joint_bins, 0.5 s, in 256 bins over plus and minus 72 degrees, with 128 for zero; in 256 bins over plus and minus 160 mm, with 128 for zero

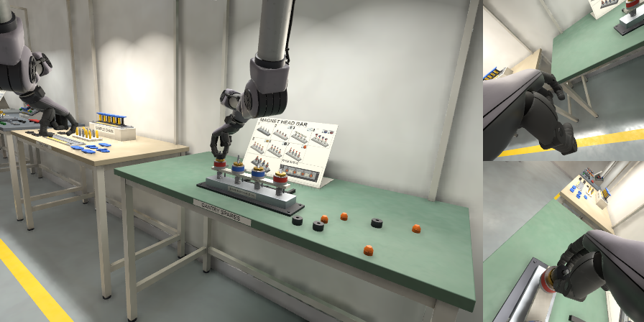R joints 20 10 72 30 -61 -35, 579 -301 1000, 0 1 -100, 89 45 0, 22, tips 14 30 124, 22 67 125, 5 68 125, -12 42 56, -28 39 51. L joints 32 6 67 32 -73 -47, 628 249 1066, 0 0 -100, -74 68 0, 26, tips 16 -18 109, 23 -75 110, 5 -43 74, -11 -40 66, -27 -38 59. Torso joints 717. Base. Camera -463 45 1235, 90 -38 -23, -38 -93 5

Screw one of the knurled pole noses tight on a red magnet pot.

122 112 129 63 140 213 20 128 128 128 128 128 128 128 128 128 128 128 128 128 128 128 128 128 128 128 128 128 70 128 128 128 128 128 128 128 128 128 128 128 128 128 128 128 128 128 128 128
